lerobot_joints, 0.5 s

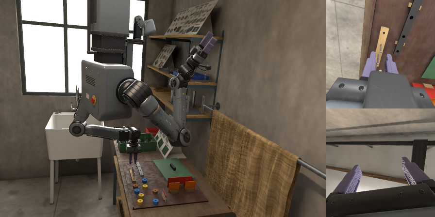R joints 42 7 -21 136 49 -5 -39, 394 -307 963, 26 -46 85, 53 80 27, 94. L joints -23 11 -26 114 27 -88 74, 263 164 119, 0 0 -100, 96 -29 0, 24. Torso joints 666. Base. Camera -490 -1187 914, 57 79 -25, 82 -57 8
{"right_j1.pos": 41.8, "right_j2.pos": 7.0, "right_j3.pos": -21.2, "right_j4.pos": 135.6, "right_j5.pos": 48.9, "right_j6.pos": -5.3, "right_j7.pos": -39.4, "right_grip.pos": 100, "left_j1.pos": -23.0, "left_j2.pos": 10.9, "left_j3.pos": -25.7, "left_j4.pos": 113.7, "left_j5.pos": 26.8, "left_j6.pos": -88.3, "left_j7.pos": 74.2, "left_grip.pos": 25, "t1.pos": 666.1, "forward.pos": 0.0, "left.pos": 0.0, "turn_left.pos": 0.0}

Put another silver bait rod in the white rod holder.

{"right_j1.pos": 41.6, "right_j2.pos": 7.0, "right_j3.pos": -21.3, "right_j4.pos": 135.6, "right_j5.pos": 49.0, "right_j6.pos": -5.1, "right_j7.pos": -39.4, "right_grip.pos": 100, "left_j1.pos": -23.6, "left_j2.pos": 5.9, "left_j3.pos": -21.1, "left_j4.pos": 106.2, "left_j5.pos": 23.3, "left_j6.pos": -81.6, "left_j7.pos": 72.4, "left_grip.pos": 25, "t1.pos": 666.9, "forward.pos": 0.1, "left.pos": 0.0, "turn_left.pos": 0.0}
